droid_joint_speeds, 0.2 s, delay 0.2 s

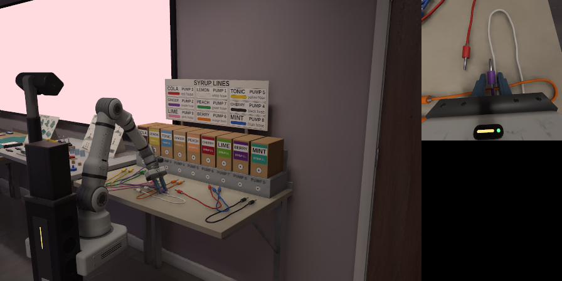R joints 0 15 125 -38 55 130, 441 -114 16, -12 -51 -85, -97 24 0, 27. Torso joints 340. Base. Camera -1031 -1123 639, 88 43 -20, 44 -90 0

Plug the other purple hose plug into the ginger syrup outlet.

[0.00, 0.00, 0.00, 0.00, 0.00, 0.00, 1.00, 0.000, 0.000, 0.000, 0.00]
